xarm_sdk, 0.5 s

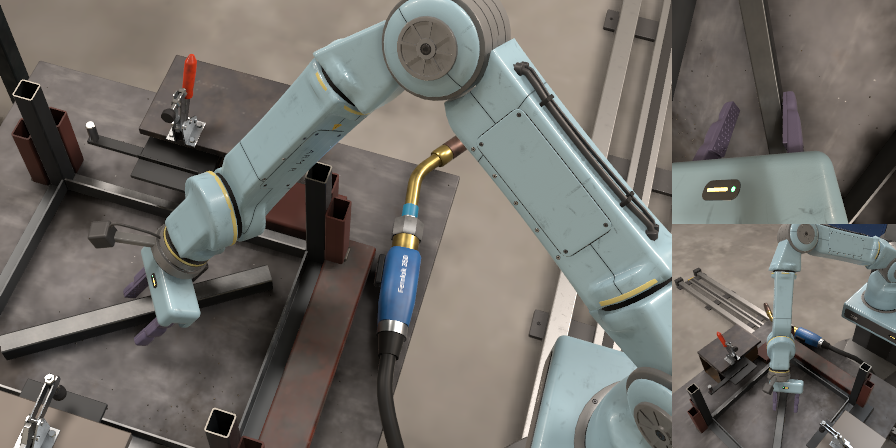R 678 -23 31, 53 37 -76, 57 -82 0, 54. Camera 306 408 1127, 14 -48 -87, -95 -30 2
arm.set_servo_cartesian([678.4, -22.8, 31.4, 179.9, -40.1, 35.0])
arm.set_gripper_position(637)

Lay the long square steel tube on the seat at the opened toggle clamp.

arm.set_servo_cartesian([677.1, -19.8, 25.4, 179.9, -40.1, 35.0])
arm.set_gripper_position(425)
